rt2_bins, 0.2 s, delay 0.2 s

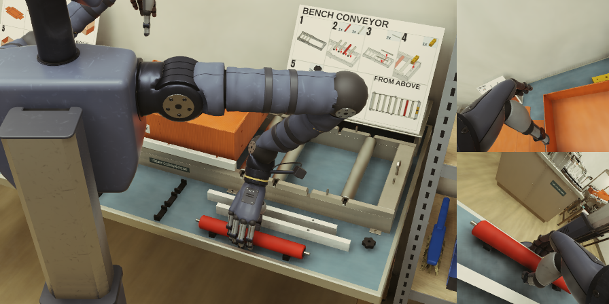R 101 -372 28, 0 0 -100, -93 38 0, 50, tips 15 14 124, 21 79 126, 4 79 126, -13 80 122, -28 82 110. L 587 -85 374, 0 0 -100, -100 0 0, 96, tips 15 12 123, 21 -106 124, 4 -106 125, -13 -107 122, -28 -104 102. Base. Camera -959 -361 1132, 78 3 -62, 3 -100 -2

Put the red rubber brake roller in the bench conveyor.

0 128 128 128 128 128 128 150 128 132 128 128 125 128 128 125 128 128 125 128 128 125 128 128 128 128 128 128 128 0 128 128 128 128 128 128 128 128 128 128 128 128 128 128 128 128 128 128
